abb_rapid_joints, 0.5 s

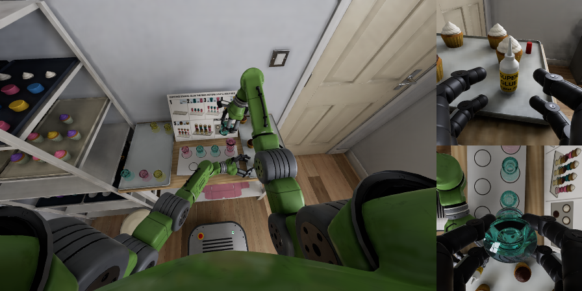R joints -3 6 80 26 75 -142 66, 567 -92 262, 0 31 -95, 100 0 0, 26, tips 19 -21 146, 18 21 146, -18 22 146, -18 -21 146. L joints -27 -3 45 18 111 -62 -10, 449 -217 49, 13 -96 -25, -99 -13 0, 52, tips 18 34 147, 18 -34 147, -18 -34 147, -18 33 147. Torso joints 757. Base. Camera 104 -7 811, 54 -5 -84, -9 -100 0
T_ROB_R: MoveAbsJ [-3.3,6.5,79.6,26.1,74.6,-141.8,65.6], vmax, fine, tool0;
T_ROB_R: g_MoveTo 26.3;
T_ROB_R: Set_thumb [18.7,-21.4,145.8];
T_ROB_R: Set_index [18.4,20.9,145.6];
T_ROB_R: Set_middle [-18.4,22.3,146.2];
T_ROB_R: Set_ring [-18.4,-21.5,145.9];
T_ROB_L: MoveAbsJ [-27.4,-2.9,45.2,17.8,111.4,-61.9,-10.5], vmax, fine, tool0;
T_ROB_L: g_MoveTo 51.9;
T_ROB_L: Set_thumb [18.4,34.2,147.1];
T_ROB_L: Set_index [18.4,-33.8,146.8];
T_ROB_L: Set_middle [-18.4,-33.5,147.0];
T_ROB_L: Set_ring [-18.4,33.4,147.1];
Set_torso [757.0];
Set_base [0.0,0.0,0.0];

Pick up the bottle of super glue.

T_ROB_R: MoveAbsJ [-3.2,6.5,79.7,26.0,74.6,-141.9,65.7], vmax, fine, tool0;
T_ROB_R: g_MoveTo 11.9;
T_ROB_R: Set_thumb [18.1,-10.2,141.9];
T_ROB_R: Set_index [18.4,5.3,140.6];
T_ROB_R: Set_middle [-18.4,3.1,140.0];
T_ROB_R: Set_ring [-18.4,-2.9,139.1];
T_ROB_L: MoveAbsJ [-30.1,4.0,38.2,16.2,113.4,-59.3,-13.5], vmax, fine, tool0;
T_ROB_L: g_MoveTo 52.6;
T_ROB_L: Set_index [18.4,-34.4,147.1];
T_ROB_L: Set_middle [-18.4,-33.8,147.1];
T_ROB_L: Set_ring [-18.4,33.6,147.1];
Set_base [0.1,0.0,0.0];
